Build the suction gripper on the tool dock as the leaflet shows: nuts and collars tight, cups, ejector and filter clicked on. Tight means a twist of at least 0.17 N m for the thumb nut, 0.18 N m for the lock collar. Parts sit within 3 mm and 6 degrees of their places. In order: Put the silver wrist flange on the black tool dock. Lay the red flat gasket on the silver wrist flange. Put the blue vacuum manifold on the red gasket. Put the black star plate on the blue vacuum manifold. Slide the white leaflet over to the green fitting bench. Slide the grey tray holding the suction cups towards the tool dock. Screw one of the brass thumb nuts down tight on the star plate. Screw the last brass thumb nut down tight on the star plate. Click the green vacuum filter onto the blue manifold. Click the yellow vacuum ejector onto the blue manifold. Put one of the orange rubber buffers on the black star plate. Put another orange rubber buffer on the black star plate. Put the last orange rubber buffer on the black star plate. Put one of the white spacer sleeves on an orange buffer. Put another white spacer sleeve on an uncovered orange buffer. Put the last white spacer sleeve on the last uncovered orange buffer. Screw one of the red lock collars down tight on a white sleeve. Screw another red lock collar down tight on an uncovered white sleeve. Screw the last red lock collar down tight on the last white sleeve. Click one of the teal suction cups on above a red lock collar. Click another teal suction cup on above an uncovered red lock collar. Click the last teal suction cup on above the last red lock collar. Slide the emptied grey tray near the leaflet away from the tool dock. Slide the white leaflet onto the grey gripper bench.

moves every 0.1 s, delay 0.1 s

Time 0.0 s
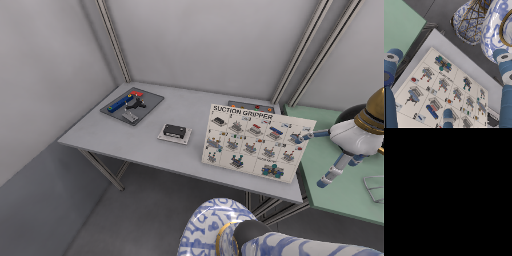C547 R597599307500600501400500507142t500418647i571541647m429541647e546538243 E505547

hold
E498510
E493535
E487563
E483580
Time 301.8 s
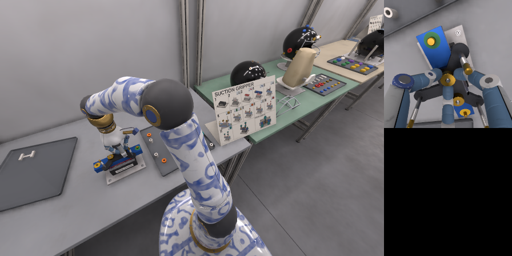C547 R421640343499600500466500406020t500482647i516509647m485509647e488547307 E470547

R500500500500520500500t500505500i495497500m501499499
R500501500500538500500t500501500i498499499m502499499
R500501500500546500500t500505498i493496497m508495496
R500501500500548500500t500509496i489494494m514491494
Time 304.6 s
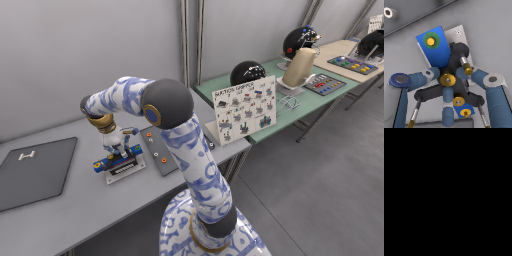C547 R421640344499600500466500406029t500478647i519511647m481511647e488547307 E470547

R500500500t500500499i495498500m505497500
R500500500500503500500i495498500m505497500
R500500500500520500500i495498500m505497500
R500500500500538500500i495497500m505497500
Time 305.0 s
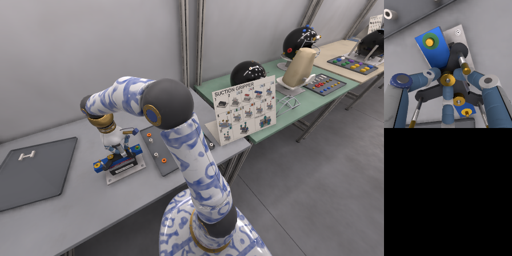C547 R421640344499600501454500411022t500478646i515509647m485509647e488547307 E470547

R500500501500546500500i495497499m501499499
R500501501500548500500i494497499
R500501500500547500500t500502500i496498498m505497498
R500500500500543500500t500504499i493497497m508495497
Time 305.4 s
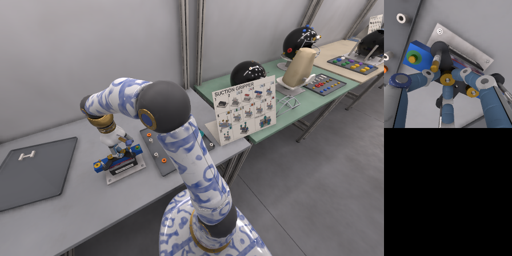C547 R422640343499600501411500454020t500478646i513507647m485508647e486546305 E470547

R500500501500527499500t500502499i497499497m505497498
R501500501500510500500t500498500i504503499m497501499
Rt500496501i508506500m492503500
Ri509506501m491504500
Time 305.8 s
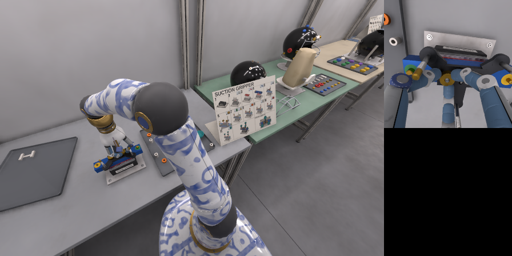C547 R422640343500600502401500486022t500478646i515508646m485510646e486546303 E470547

Ri506504501
hold
Rm499500500
R500500500500496500500
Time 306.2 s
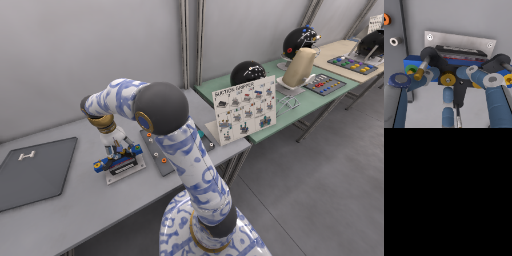C547 R422640343500600502401500486032t500476647i521512647m479512646e486546303 E470547

R500500500500480500500
R500500500500462500500
R500500500500454500500
R500500500500453500500
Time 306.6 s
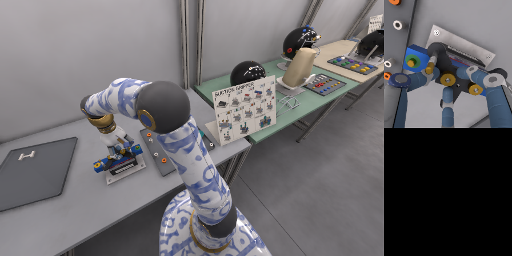C547 R422640343499600501414500449032t500476647i521512647m479512646e486546304 E470547

R501500500500453500500
R501499500500456500500
R500499500500472500500
R500500500
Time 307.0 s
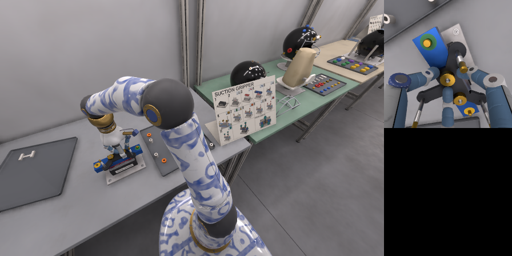C547 R421640344499600500465500406032t500476647i521512647m479512646e488547307 E470547

hold
Rt500503500i497498500m502499500
Rt500506500i495497500m504498500
hold
Rt500506500i495497500m504498500
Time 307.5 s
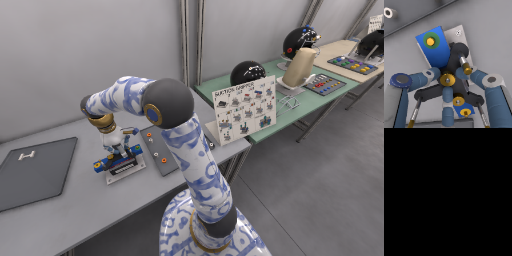C547 R421640344499600500466500406026t500480647i518510647m481511646e488547307 E470547

Rt500506500i495497500m504498500
Rt500500499i495497500m504498500
R500500500500503500500i499499499m504498500
R500500500500520500500t500504499i496498498m503498499
